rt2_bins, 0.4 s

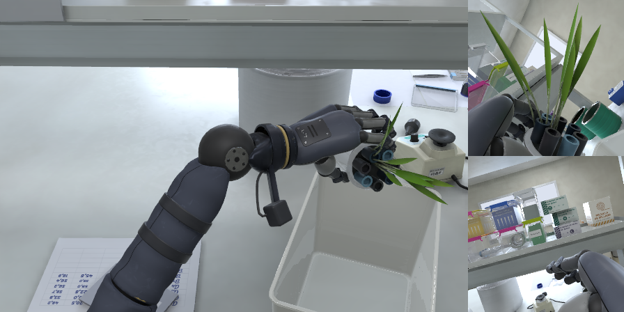R 452 -63 490, -11 89 -44, 87 29 38, 96, tips 15 -12 123, 21 106 124, 4 106 125, -13 107 122, -28 104 102. L 404 445 304, 72 -10 -69, -58 45 -67, 62, tips 16 -9 124, 21 -84 125, 4 -88 125, -13 -81 122, -28 -82 109. Camera -118 133 739, 53 61 -59, 75 -66 -2

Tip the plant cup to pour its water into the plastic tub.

0 128 128 128 128 128 128 0 128 128 128 128 128 128 128 128 128 128 128 128 128 128 128 133 179 136 41 168 152 130 128 128 128 128 128 128 128 128 128 128 128 128 128 128 128
